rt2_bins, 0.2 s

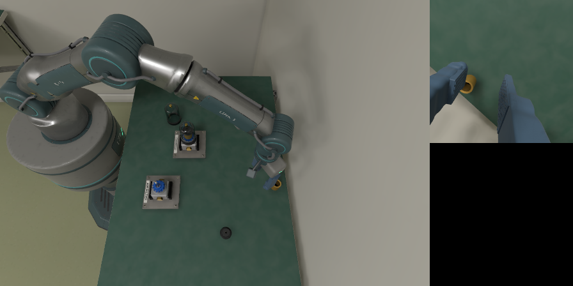R 659 -275 953, -2 1 -100, -42 91 2, 47. Base. Camera 474 -535 1695, 8 46 -89, 99 -15 0

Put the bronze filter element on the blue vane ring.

0 160 124 115 127 128 132 122 128 128 128
